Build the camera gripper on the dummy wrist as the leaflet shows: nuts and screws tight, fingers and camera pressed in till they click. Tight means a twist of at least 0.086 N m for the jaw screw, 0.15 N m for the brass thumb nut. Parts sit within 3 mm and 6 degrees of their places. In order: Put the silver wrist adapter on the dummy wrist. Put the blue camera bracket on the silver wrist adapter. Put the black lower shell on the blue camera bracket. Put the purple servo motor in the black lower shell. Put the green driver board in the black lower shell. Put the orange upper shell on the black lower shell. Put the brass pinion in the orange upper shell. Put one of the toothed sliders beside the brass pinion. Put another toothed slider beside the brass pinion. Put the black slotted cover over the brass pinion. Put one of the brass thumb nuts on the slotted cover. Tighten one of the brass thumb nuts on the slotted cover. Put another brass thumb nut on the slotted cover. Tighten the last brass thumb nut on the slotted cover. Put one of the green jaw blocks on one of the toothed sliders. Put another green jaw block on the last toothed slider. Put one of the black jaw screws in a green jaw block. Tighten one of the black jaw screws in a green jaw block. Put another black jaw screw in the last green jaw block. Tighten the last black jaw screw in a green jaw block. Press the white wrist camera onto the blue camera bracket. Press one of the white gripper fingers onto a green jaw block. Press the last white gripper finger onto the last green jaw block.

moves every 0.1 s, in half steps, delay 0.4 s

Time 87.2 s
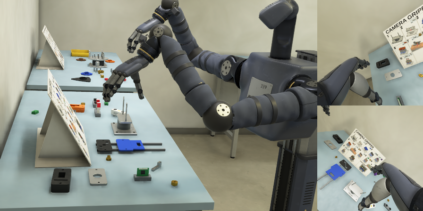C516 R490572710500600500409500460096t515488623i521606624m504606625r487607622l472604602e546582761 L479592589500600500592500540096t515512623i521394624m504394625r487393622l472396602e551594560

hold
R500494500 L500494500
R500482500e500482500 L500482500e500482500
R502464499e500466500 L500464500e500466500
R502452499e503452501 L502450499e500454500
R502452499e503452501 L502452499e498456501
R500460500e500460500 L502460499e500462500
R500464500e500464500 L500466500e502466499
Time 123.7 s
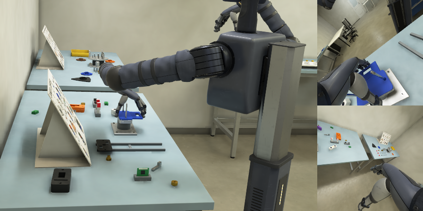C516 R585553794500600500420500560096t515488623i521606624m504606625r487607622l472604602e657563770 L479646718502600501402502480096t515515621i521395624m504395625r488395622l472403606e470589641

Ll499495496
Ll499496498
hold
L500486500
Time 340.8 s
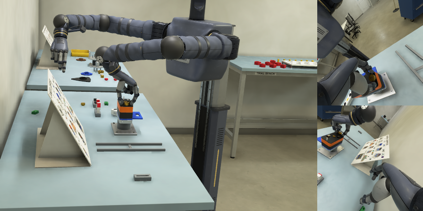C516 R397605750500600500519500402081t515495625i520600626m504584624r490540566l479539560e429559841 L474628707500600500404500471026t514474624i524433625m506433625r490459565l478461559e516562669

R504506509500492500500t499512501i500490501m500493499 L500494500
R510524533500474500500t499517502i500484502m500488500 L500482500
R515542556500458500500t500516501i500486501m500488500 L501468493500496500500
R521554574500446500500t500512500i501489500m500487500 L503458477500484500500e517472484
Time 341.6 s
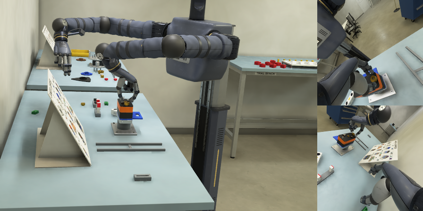C516 R399611758500600500540500408073t515504625i523590626m506594625r490540566l479539560e429562844 L474623706500600500405500468026t514474624i524433625m506433625r490460566l478461560e517560669

R526562580502436499500t500499500i500499500m500498500 L516476389500430500500
R525562583502438499500t501509498i500494499m500495499r500500499l500501499 L514476392500432500500e569490462
R523562584500438500500t500503500i500496500m500495500r499500500l500501500 L513476394500432500500
R523562584500436500500m500495500r500500501 L515476393500432500500
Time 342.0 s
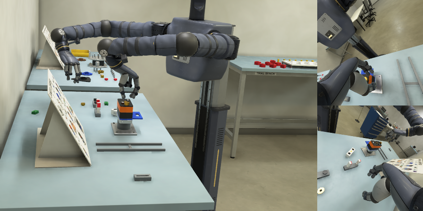C516 R404624776499600499577500436045t515517625i524578626m506578625r490540566l479539560e431567849 L477616688500600499425499434026t514474624i524433625m506433625r490460566l478461560e528556659

R523560575502442499500t500502500i500498500m500499500r500500501 L514476392501432502500
R517556556503456501500t501515497i499492498m500494498r500500498l500500498 L516476389500432500500e549494483
R510548535503470501500t500501500i500499500m500499500r500500499l500499500 L514480396500434500500e543488488
R504538515500486500500i500501500 L512480410498442501500e537494491
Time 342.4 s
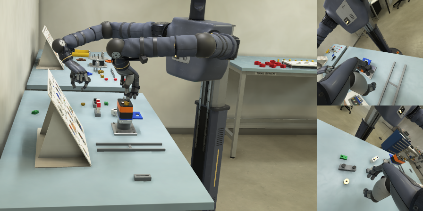C516 R408638794500600499597500477033t515524624i524571625m506571625r490540566l479539559e433570852 L480611665500600500467500406026t514474624i524433625m506433625r490460566l478461560e543555651

R502528506r500500501 L509486431498456501500e525498493
L505492465498478501500
Rt500498500 L501498491500494500500
Rt500499500
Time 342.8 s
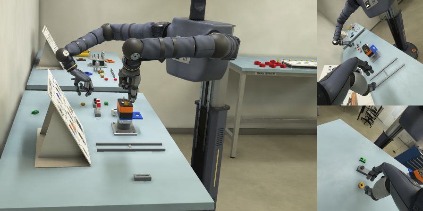C516 R411649804500600500600500506023t516530623i523567625m506568624r490540565l478539559e434572853 L484606642500600500516500401026t514474624i524433625m506433625r490460566l478461560e554554647

hold
hold
hold
R500516500
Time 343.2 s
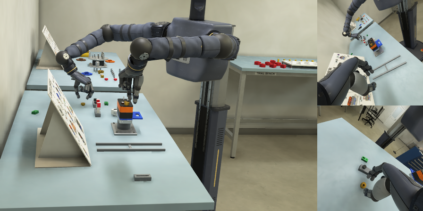C516 R412651805500600500600500506030t515524624i523569625m506569625r490540566l478539560e434574853 L485605635500600500531500405026t514474624i524433625m506433625r490460566l478461560e558554646

R500532500
R500534500502498499500
R500526500
R500522500500500500500
R500518500
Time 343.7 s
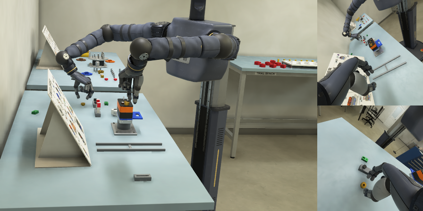C516 R412652804500600500600500506031t515524624i523569625m506569625r490540566l478539560e434574853 L485605635500600500530500405026t514474624i524433625m506433625r490460566l478461560e557554647

R502510499
hold
R500500500
hold
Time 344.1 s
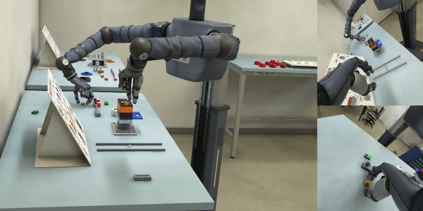C516 R411659805500600500600500507031t515524624i523569625m506569625r490540566l478539560e433577850 L485605635500600500530500405026t514474624i524433625m506433625r490460566l478461560e557554647

Rt500504500i500497500m500496500
Rt500505500i500496500
Ri500496500m500495500
Rt500504500i500496500m500495500
Rt500504500i500496500m500496500
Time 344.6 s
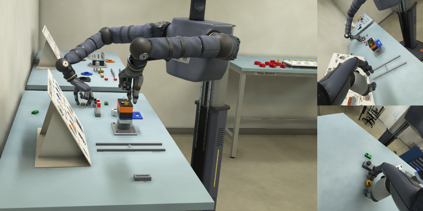C516 R412660805500600500600500507031t515524624i523569625m506569625r490540566l478539560e433577850 L485605635500600500530500405026t514474624i524433625m506433625r490460566l478461560e557554647

Rt500504500i500496500m500495500
Rt500499500i500495500m500495500
Rt500502500i500499500m500499500
Rt500507498i500498499m500499499r500500499l501501499
